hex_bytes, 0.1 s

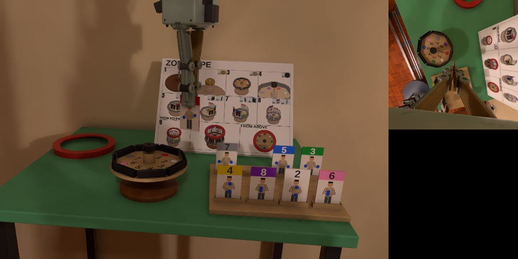R -5 167 787, 2 100 -1, 46 0 89, 1. Camera 377, 1 30 95, 100 -3 0

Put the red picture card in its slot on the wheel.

8797BD82F7FC7FD849FFF
